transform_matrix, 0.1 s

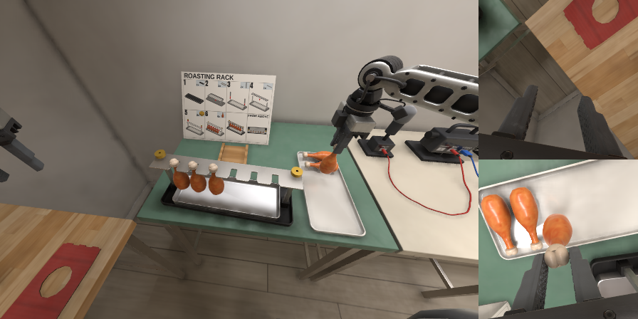R 472 -333 177, 0 0 -100, -98 19 0, 25. L 367 437 252, 0 0 -100, -46 89 0, 45. Base. Head -4 46. Camera 121 -6 504, 69 -5 -72, -7 -100 0
right matrix: -0.188 -0.982 0.004 0.472 -0.982 0.189 0.005 -0.333 -0.005 -0.003 -1.000 0.177; gripper: 0.025
left matrix: -0.885 -0.465 -0.003 0.367 -0.465 0.885 -0.002 0.437 0.003 -0.001 -1.000 0.252; gripper: 0.045
base: 0.000 0.000 0.000
head: -0.070 0.801

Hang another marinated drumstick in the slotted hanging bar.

right matrix: -0.128 -0.992 0.003 0.454 -0.992 0.128 0.005 -0.321 -0.005 -0.003 -1.000 0.178; gripper: 0.023
head: -0.068 0.798
